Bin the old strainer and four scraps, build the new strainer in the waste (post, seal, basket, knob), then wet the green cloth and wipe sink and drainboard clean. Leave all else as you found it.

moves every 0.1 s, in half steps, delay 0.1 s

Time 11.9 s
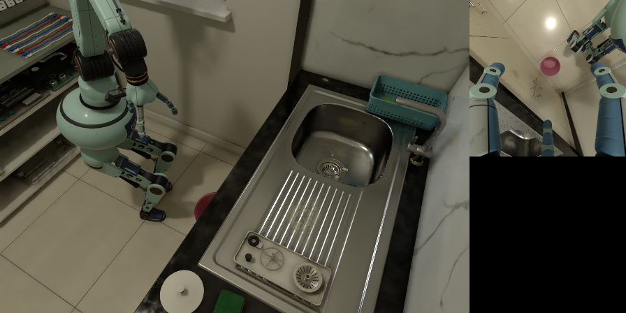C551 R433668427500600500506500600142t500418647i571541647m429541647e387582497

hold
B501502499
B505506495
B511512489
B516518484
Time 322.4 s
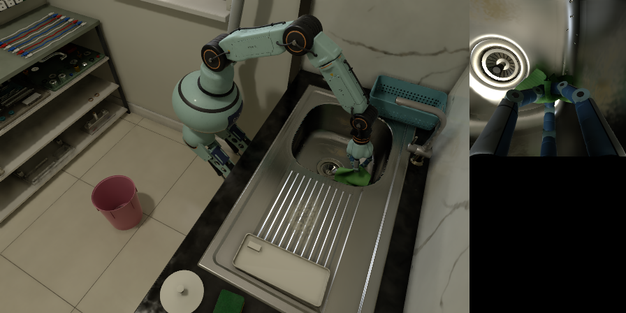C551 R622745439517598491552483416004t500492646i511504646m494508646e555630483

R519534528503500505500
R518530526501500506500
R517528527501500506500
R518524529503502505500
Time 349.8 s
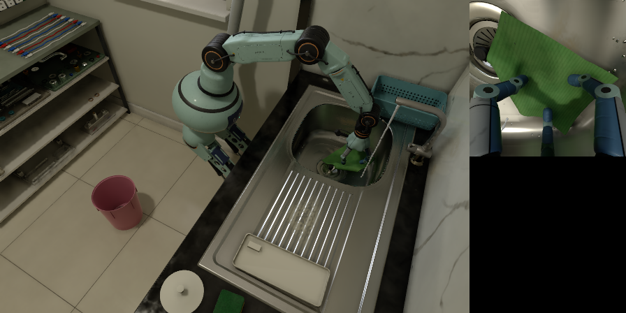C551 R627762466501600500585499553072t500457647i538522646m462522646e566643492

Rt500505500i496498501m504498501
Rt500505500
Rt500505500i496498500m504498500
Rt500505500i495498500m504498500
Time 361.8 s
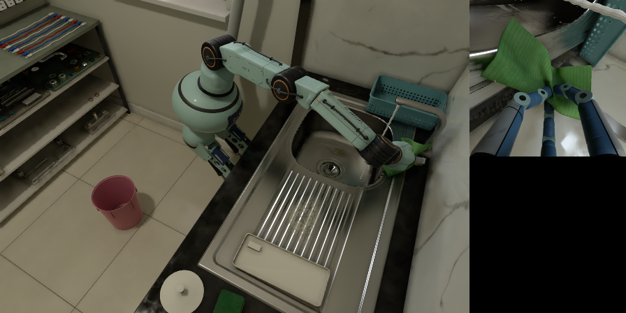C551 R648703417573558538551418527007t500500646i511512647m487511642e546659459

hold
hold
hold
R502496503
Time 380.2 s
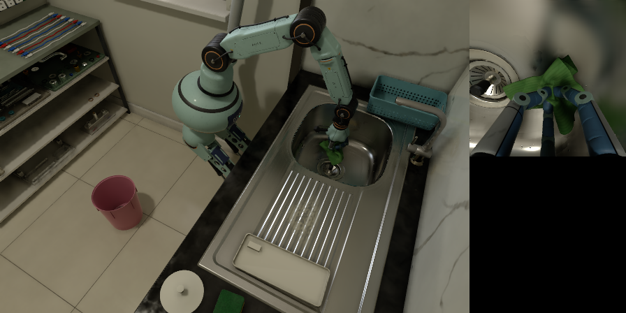C551 R611762480504600507561492579006t500499646i508513647m486509641e560628495

R557510470502500499500
R557510467
R557510470503500498500
R547510488503500498500
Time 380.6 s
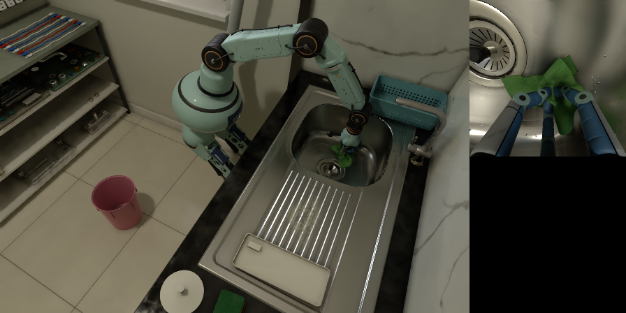C551 R623762473504600508561491579006t500499646i508513647m486509641e564637493

R530508507502500496500
R495508522502500496500
R462508530
R445508533
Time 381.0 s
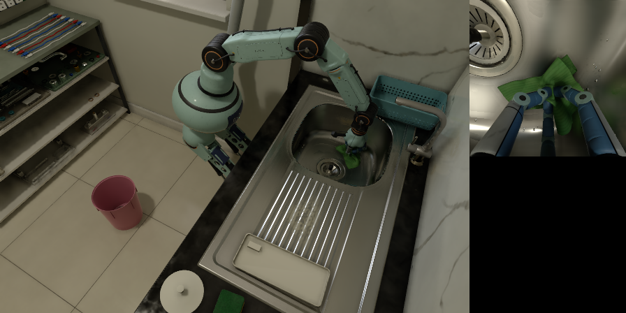C551 R626762475506599510561488578006t500500646i508514647m486509641e565640492

R440508532
R440508532
R445508533
R472506531504500500500
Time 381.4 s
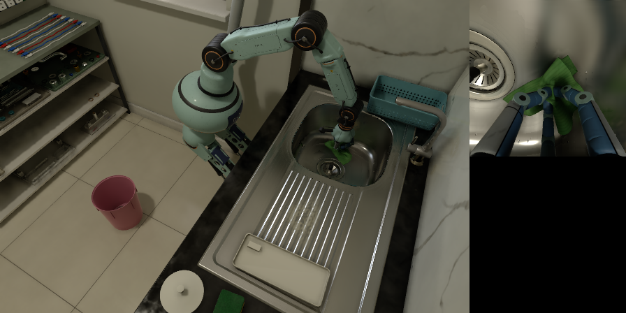C551 R614762481507599510561488578006t500500646i508514647m486509641e562631494

R505506523507500500500
R532506502506498501500
R549506484
R557508474
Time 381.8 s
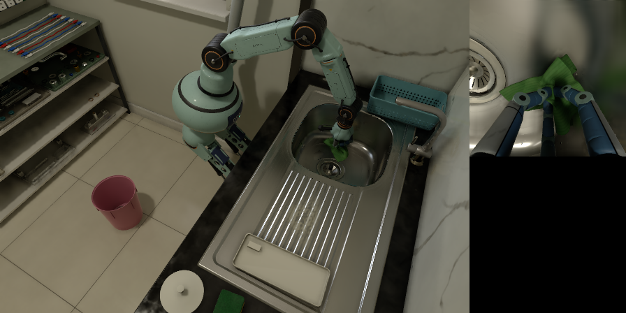C551 R616761484507599513560485578006t500500646i508514647m486509641e562630495

R556510473
R545510477
R532510483
R518508491
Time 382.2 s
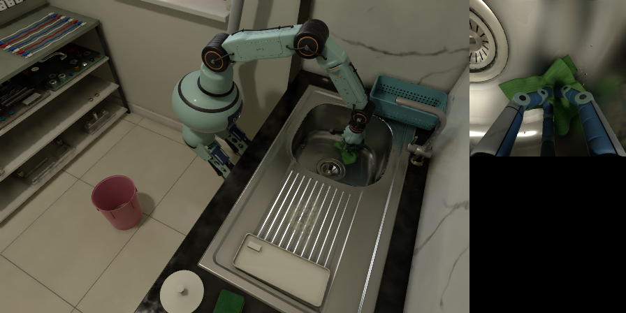C551 R626761479507599514560485578006t500500646i508514647m486509641e565638494

hold
hold
hold
R504506502507500496500
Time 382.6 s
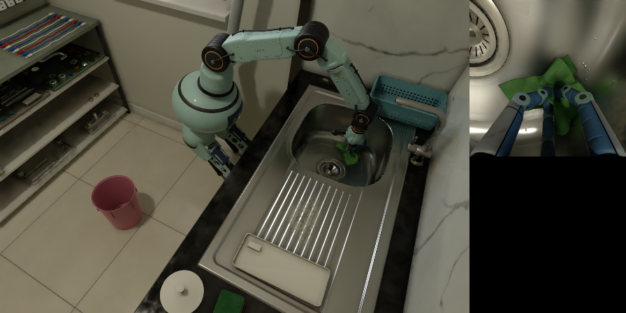C551 R628761478507599514560485578006t500500646i508514647m486509641e565640493

R508502505515500491500
R507498507523500488500
R506494510528500485500
R508488509530500484500
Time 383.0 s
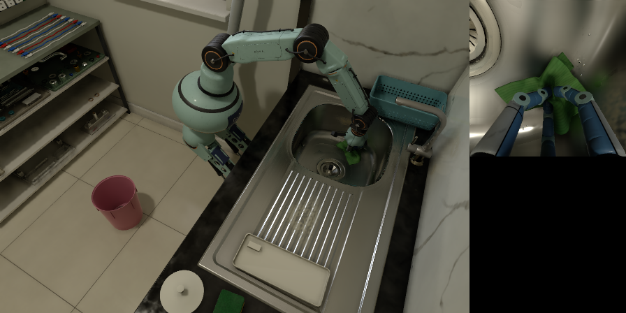C551 R629760479513596526559471575006t500500646i508513647m486509641e564640491

R508486509530500484500
R509486506532500483500
R509486506532500483500
R506486506532500483500
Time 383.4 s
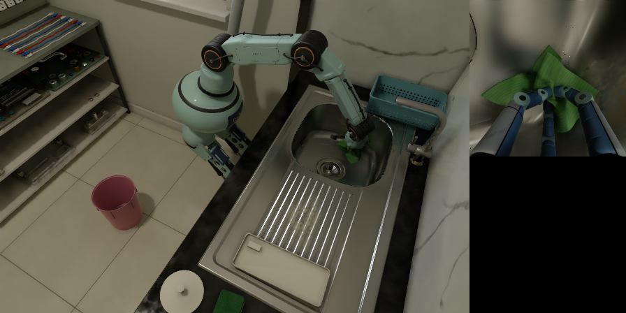C551 R631757482525585547554448566006t500500646i508514647m486509641e562643485

R505486504530500484500
R507490503530500484500
R508496502532500483500
R508504502532500483500
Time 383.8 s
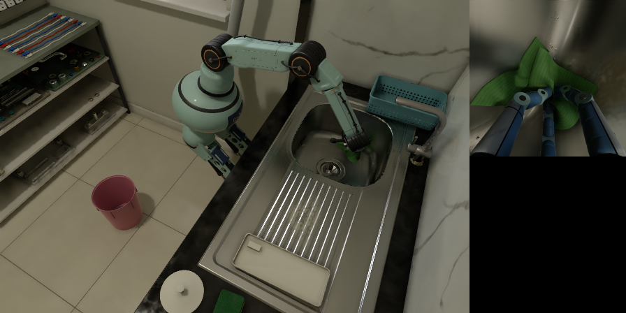C551 R633754483534569564547428552006t500500646i508514647m486510641e561649479

R507506500530500484500
R507506503520500490500
R506504506
R504502507
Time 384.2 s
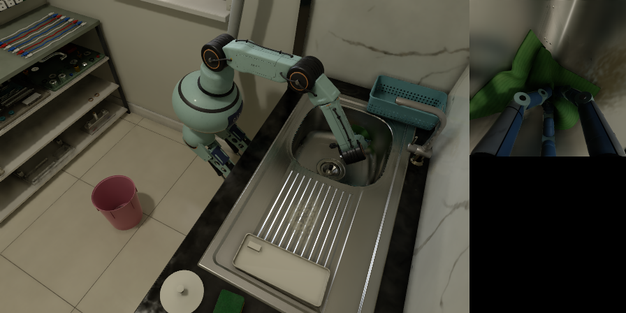C551 R635755484539553575540417538006t500500646i509514648m486510641e560660474

R503500505
hold
hold
hold
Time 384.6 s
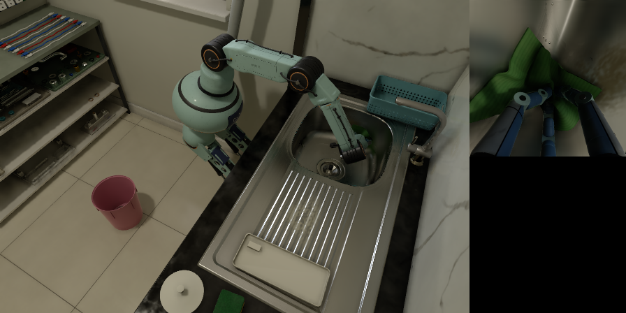C551 R635755485539553575540417538006t500500646i509514648m486510641e561661475

R493500507
R483500515
R471500522
R462500526
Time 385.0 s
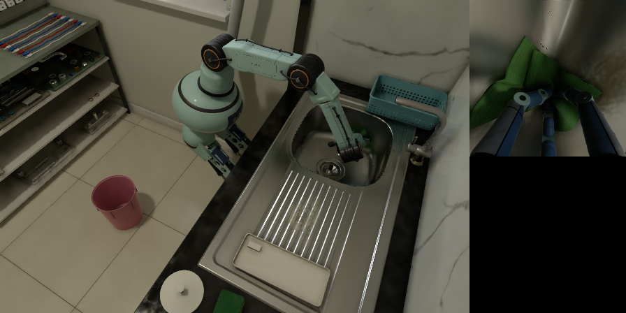C551 R633755487540553575540417538006t500500646i509514648m486510641e561659475

R456500527
R454500528
R454500528
R455502525
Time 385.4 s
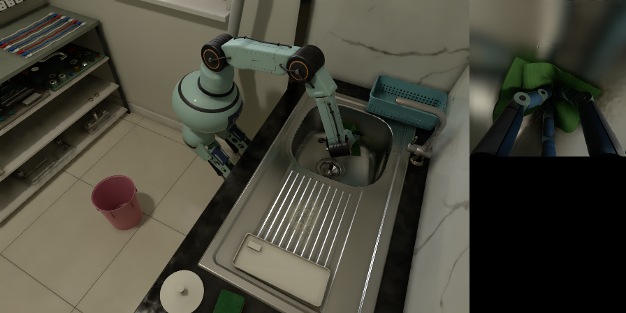C551 R623755492540553575539416538006t500500646i508514648m486510641e559651476

R453500527
R453500527
R463500520
R476500515
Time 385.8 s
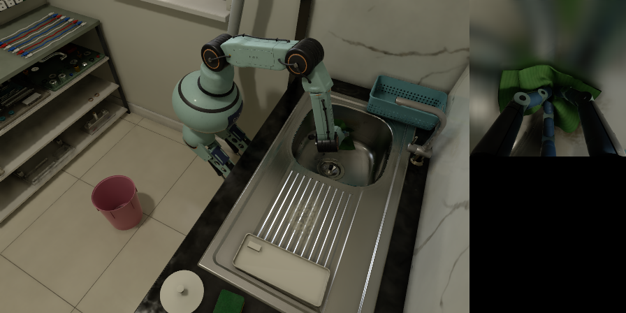C551 R613755497540553575540416538006t500500646i508514647m486510641e557645476

R487500510
hold
hold
hold
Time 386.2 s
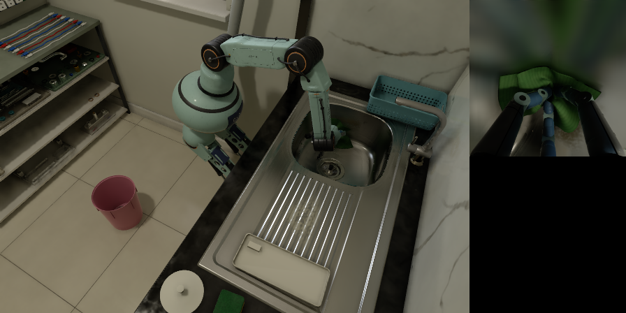C551 R611754498540553575540417538006t500500646i508513647m486510641e556643476

R498488508
R500476507
R520480497
R544490487
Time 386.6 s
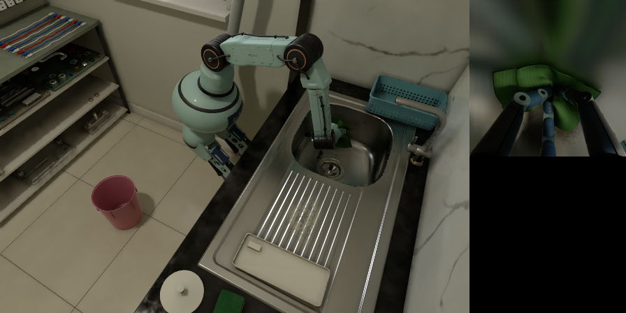C551 R611751498540553575540417538006t500500646i508513647m486510642e556641476

R556496480
R556500477
R557500474
R557500474
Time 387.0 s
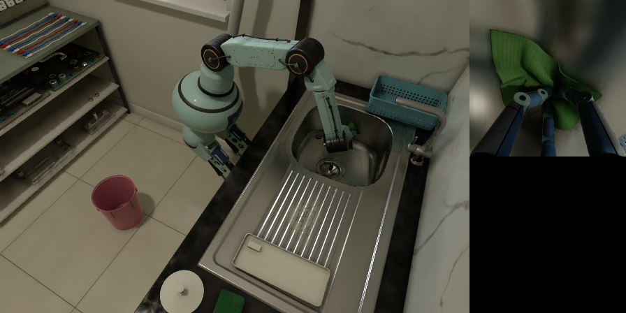C551 R622750493539553575540417538006t500500646i508513647m486510641e558645477

R556502473
R554500474
R544488480
R529476489
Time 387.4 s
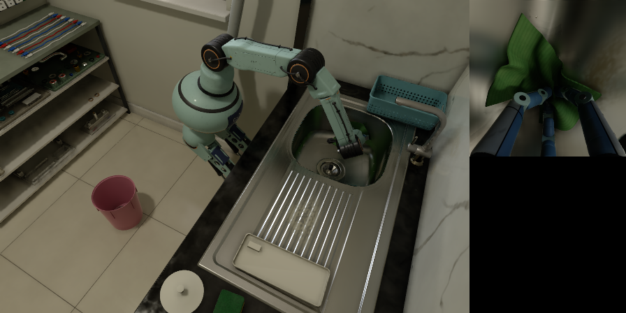C551 R633750487539553575540417539006t500500646i508513647m486510642e560654476

R495480508
R465488524
R452494529
R450498529
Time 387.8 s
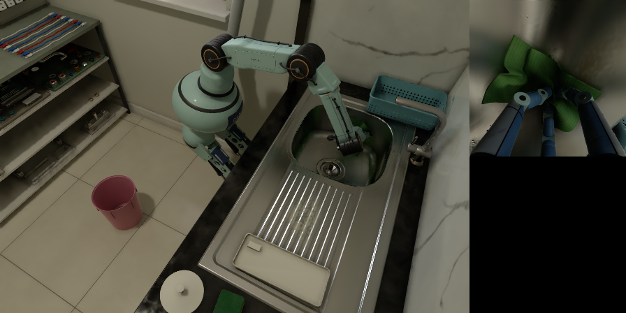C551 R630746489540553575540417538006t500500646i508513647m486510642e559649476

R447500528
R448500530
R445500529
R447498528
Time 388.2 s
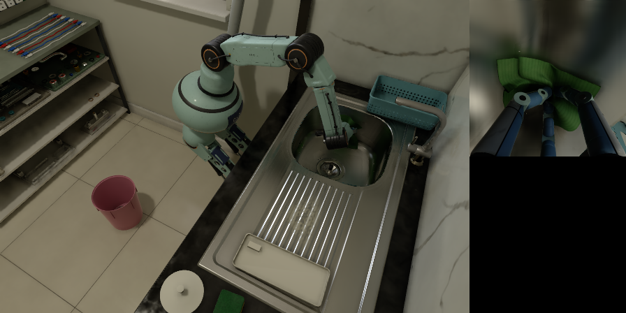C551 R618746495540553575540416538006t500500646i508513647m486510642e557641477

R461488521
R480478513
R511482498
R540490485
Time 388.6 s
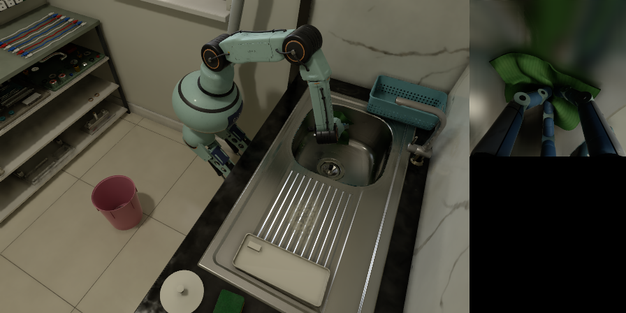C551 R612743498540553575540417538006t500500646i508513647m486510642e554634478

R555498478
R557500474
R554502474
R554502474
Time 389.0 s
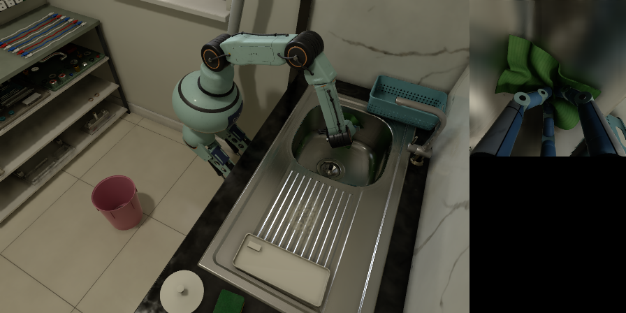C551 R623743493539553575540417539006t500500646i508513647m486510642e556639478

R555500471
R553500472
R541500479
R528500485
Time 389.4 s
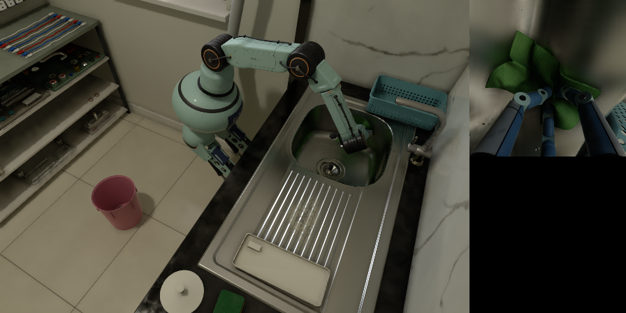C551 R634743487539553575540417539006t500500646i508513647m486510642e559648477

R515500493
hold
hold
hold
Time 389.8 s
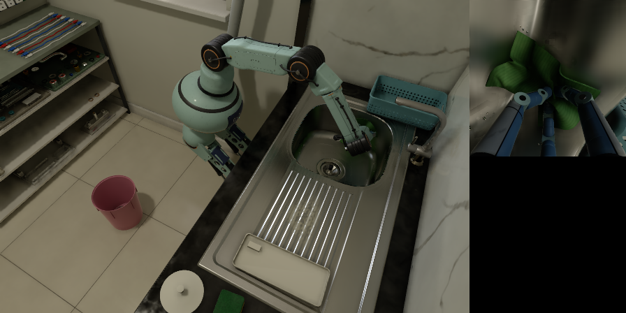C551 R636743485539553575540417538006t500500646i508513647m486510642e560651476

R503488505
R498476508
R479478520
R459490530
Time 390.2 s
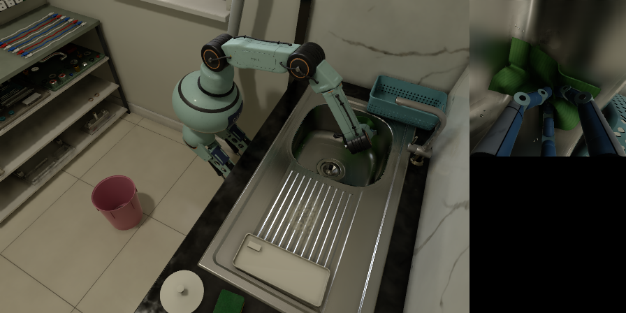C551 R635740486539553575540417538006t500500646i508513647m486510642e559649477

R450496533
R450500533
R450500533
R450500533
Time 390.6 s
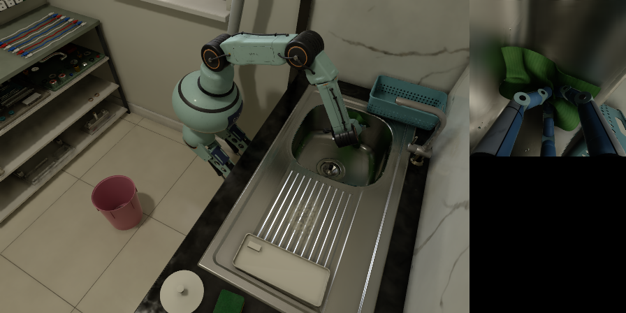C551 R625739492540553575540416538006t500500646i508513647m486510642e557639478

R447500532
R445498533
R457486526
R477476516
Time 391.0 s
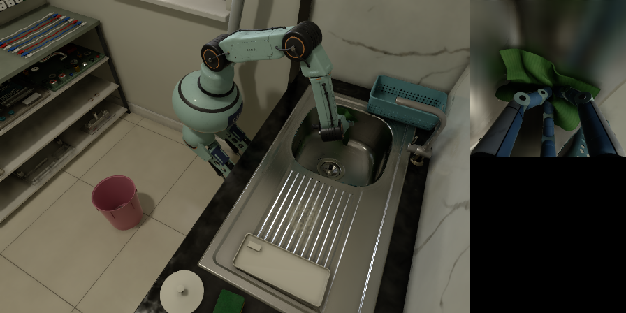C551 R614738498540553575540416538006t500500646i508513647m486510642e554632479

R509482504
R540492489
R555498483
R558500481
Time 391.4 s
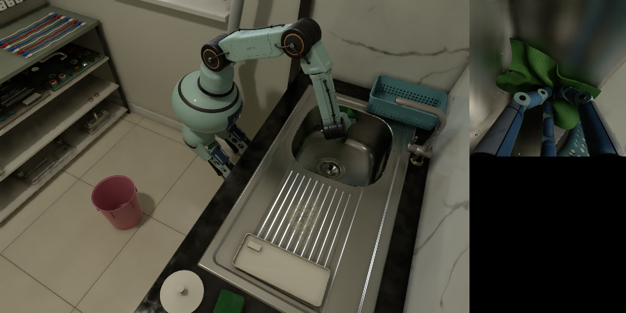C551 R617735496539553575540417538006t500500646i508513647m486510642e553630480

R557502479
R556500477
R556500477
R555502478
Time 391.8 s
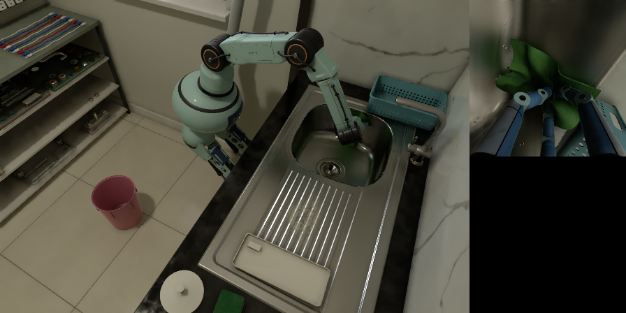C551 R629735490539553575540417539006t500500646i508513647m486510642e556637479

R544502484
R530500491
R518498498
R509500504
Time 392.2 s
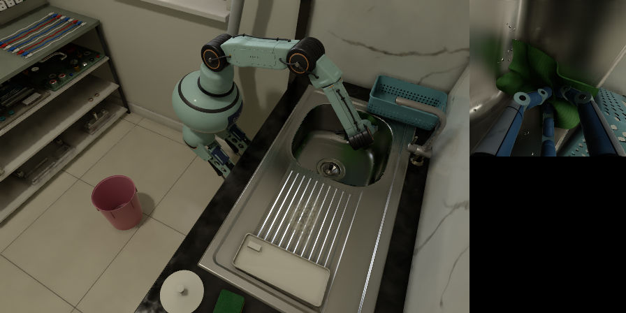C551 R636735486539553575540417539006t500500646i508513647m486510642e559645478

hold
hold
hold
hold
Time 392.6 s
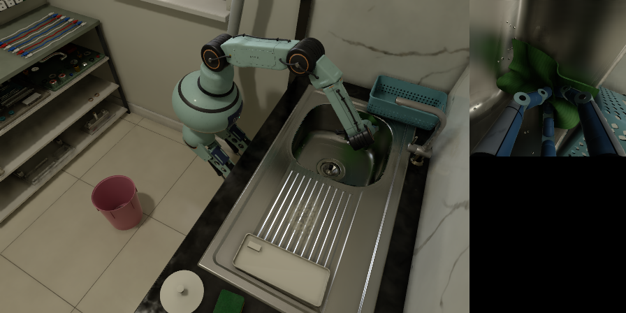C551 R636735486539553575540417538006t500500646i508513647m486510642e559645477

hold
hold
R508502498501510502500
R510500489502518503500
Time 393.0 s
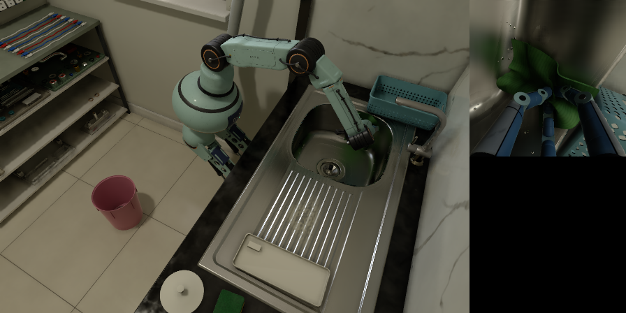C551 R636735486540553575540417538006t500500646i508513647m486510642e559645477

R509500480501526506500m515490491
R509498473501534506500
R509498469503536505500
R509498469503536505500
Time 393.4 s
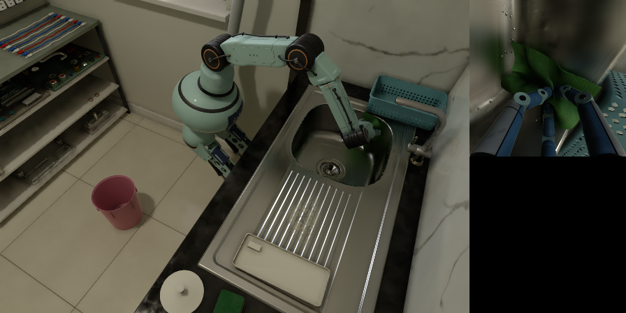C551 R639735481553554566550418527006t500500646i509513647m486510642e557641477

R508498471501536506500
R507498472501536506500
R507496470503536505500
R507498470505536504500
